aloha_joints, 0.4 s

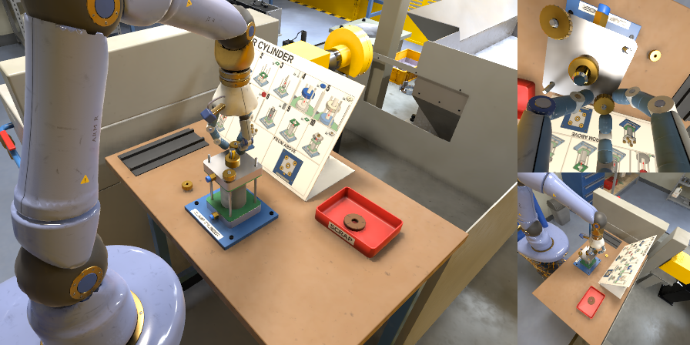R joints -8 14 6 103 -1 63 -59, 471 92 163, 0 0 -100, 29 96 0, 29, tips 0 -23 145, 20 10 145, -19 14 145. Torso joints 503. Base. Camera 1 -407 646, 57 52 -64, 69 -72 3
[-0.134, 0.247, 0.099, 1.804, -0.025, 1.091, -1.030, 0.21, 0.000, -0.023, 0.145, 0.020, 0.010, 0.145, -0.019, 0.014, 0.145, 0.503, 0.000, 0.000, 0.000]

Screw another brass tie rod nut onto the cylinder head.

[-0.045, 0.248, 0.201, 1.804, -0.053, 1.095, -1.732, 0.25, 0.000, -0.025, 0.146, 0.022, 0.013, 0.146, -0.022, 0.013, 0.147, 0.503, 0.000, 0.000, 0.000]
